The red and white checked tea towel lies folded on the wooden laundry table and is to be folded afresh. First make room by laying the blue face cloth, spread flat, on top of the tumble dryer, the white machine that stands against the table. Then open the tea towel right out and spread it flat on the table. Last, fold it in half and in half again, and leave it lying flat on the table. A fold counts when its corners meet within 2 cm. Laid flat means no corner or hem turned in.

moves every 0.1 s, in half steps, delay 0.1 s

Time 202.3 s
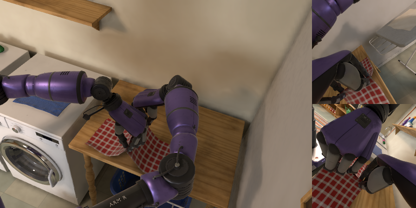C545 R507770491500600500407500536003t526565718i537594720m507593720r478588712l451592691e532693364 L492770451501600500407501536002t527439718i538411720m507411720r478412713l452409691e342701461

R499470498 L499470498
R499486498 L498486496
hold
R499500498
hold
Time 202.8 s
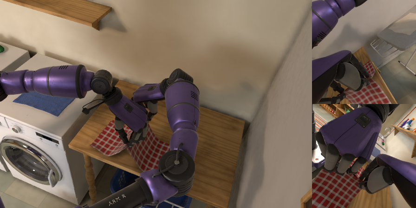C545 R507763491500600500407500536003t526565718i537594720m507593720r478588712l451592691e532690364 L492763451500600500407500536002t527439718i538411720m507411720r478412713l452409691e342697460

hold
hold
hold
hold
hold
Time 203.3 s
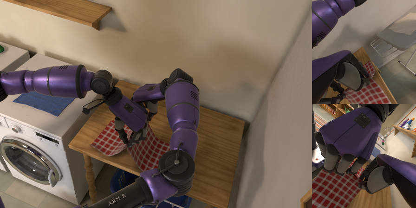C545 R507763491500600500407501536003t526565718i537594720m507593720r478588712l451592691e532690364 L492763451500600500407500536002t527439718i538411720m507411720r478412713l452409691e343697460

R501482497 L498482496499500498500
R504464498 L499462498499500494500e504494498
R507434501e474486541 L501436502496500488500e489478506
R509414500e469474544 L503414501494500485500e488476507
R511398503e464468551 L504400503492500481500e485468510
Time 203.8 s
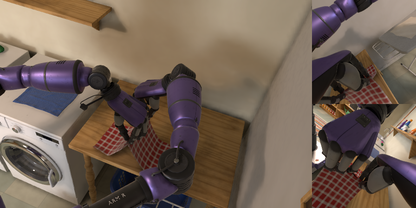C545 R509754491500600500407500536003t526565718i537594720m507593720r478588712l451592691e531687365 L493753452506600498407507536002t527439718i538411720m507411720r478412713l452409691e340693462

R510400502e458464557 L504400500492500481500e486478508
R513400502e455466560 L508400502492498481500e490480503
R516400500e450466563 L512402501491500482500e496480500
R528408492e450468563 L523410492491500482500e508492489
R542418485e451472560 L537422485491500482500e525496478
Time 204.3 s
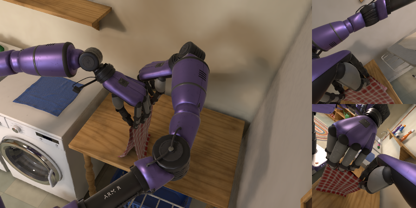C545 R513726492499600500407499536003t526565718i537594720m507593720r478588712l451592691e526676369 L497725452524597492410525535002t527439718i538411720m507411720r478412713l452409691e333680466

R562434476e451480560 L557438474491500482500e545508465
R576448469e451486565 L569448468493498483500
R573458466e446490574 L570460465493498483500
R564466466e436490584 L564466466495498482500e555524455
R541484476e441496581 L542484477497496486500e535522472
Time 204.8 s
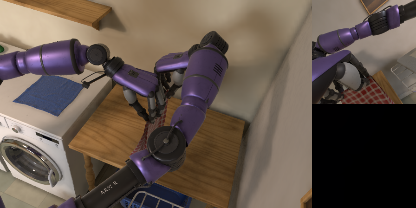C545 R531710485498600501407498536003t527565718i537595720m507593720r478588712l451592691e522669372 L515710445537591484415541534002t526439718i538411720m507411720r478412713l452409691e342678457

R518506486e452506571 L518502486498496488500e512534498
R489530501e469516553 L489528497e485544528
R465546512 L465546512e472546545
R445548520 L446546517497500499500e459544551
R434546521 L433546520500502504500e455540547
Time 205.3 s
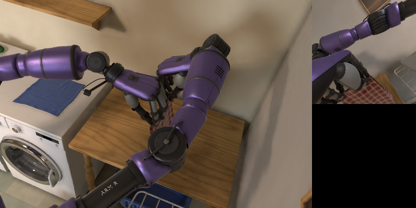C545 R532716485500600499407500536003t527565718i537595720m507593720r478588712l451592691e522669372 L516715446543589485417546532001t527439718i538411720m507411720r478412713l452409691e340680459

R427538525 L428540522501502506500e453530543
R425538524 L426538523500502509500e456526537
R425540526 L427538525499502512500e464528530
R426540528e480522540 L430538526500502513500e467530527
R427548525e482532539 L431546523500502513500e470544525
